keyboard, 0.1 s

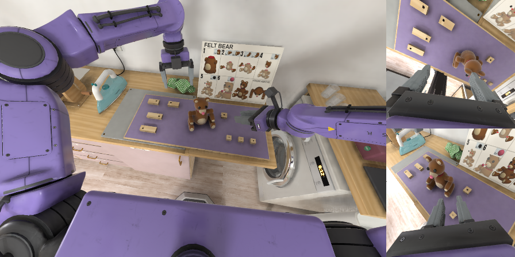R 194 430 324, -51 66 56, 74 1 67, 30. L -60 362 449, 3 99 -13, 99 -1 16, 94. Base. Head 6 58. Camera 616, 0 85 53, 100 0 0

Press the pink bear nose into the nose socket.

R> r1
